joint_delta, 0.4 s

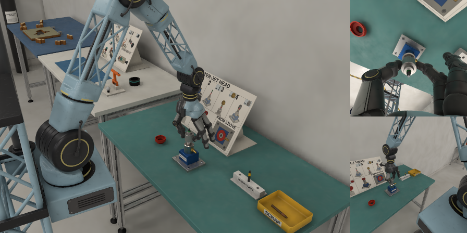R joints -15 25 2 121 -1 34 74, 584 154 941, 0 0 -100, 55 -83 0, 30, tips 0 -27 175, 30 94 176, 0 26 177, -30 94 176. Torso joints 505. Camera -50 -953 1734, 40 78 -48, 89 -46 0

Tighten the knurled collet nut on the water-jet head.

R422501409500570502801485t500527489i500500500m500460481r500500500
